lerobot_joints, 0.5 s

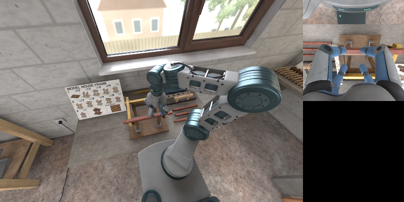R joints 50 -95 -18 128 1 71 -1, 334 34 304, 0 -1 -100, 72 70 0, 61, tips 0 -40 157, 40 0 157, 0 40 157, -40 0 157. Torso joints 576. Base. Head -14 52. Camera 13 144 821, 60 -15 -78, -25 -97 0
{"j1.pos": 50.2, "j2.pos": -95.1, "j3.pos": -18.2, "j4.pos": 127.8, "j5.pos": 1.3, "j6.pos": 70.7, "j7.pos": -0.5, "grip.pos": 38, "thumb_x.pos": 0.0, "thumb_y.pos": -40.0, "thumb_z.pos": 157.3, "index_x.pos": 40.2, "index_y.pos": 0.0, "index_z.pos": 157.3, "middle_x.pos": 0.0, "middle_y.pos": 39.7, "middle_z.pos": 157.0, "ring_x.pos": -40.0, "ring_y.pos": 0.0, "ring_z.pos": 157.2, "t1.pos": 575.9, "forward.pos": 0.0, "left.pos": 0.0, "turn_left.pos": 0.0, "pan.pos": -14.4, "tilt.pos": 51.7}

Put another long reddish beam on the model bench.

{"j1.pos": 44.5, "j2.pos": -97.3, "j3.pos": -13.3, "j4.pos": 129.1, "j5.pos": 0.1, "j6.pos": 64.3, "j7.pos": 8.3, "grip.pos": 38, "thumb_x.pos": 0.0, "thumb_y.pos": -40.8, "thumb_z.pos": 157.2, "index_x.pos": 40.2, "index_y.pos": 0.0, "index_z.pos": 157.4, "middle_x.pos": 0.0, "middle_y.pos": 39.5, "middle_z.pos": 157.0, "ring_x.pos": -39.7, "ring_y.pos": 0.0, "ring_z.pos": 157.2, "t1.pos": 575.9, "forward.pos": 0.1, "left.pos": 0.0, "turn_left.pos": 0.0, "pan.pos": -14.5, "tilt.pos": 51.6}
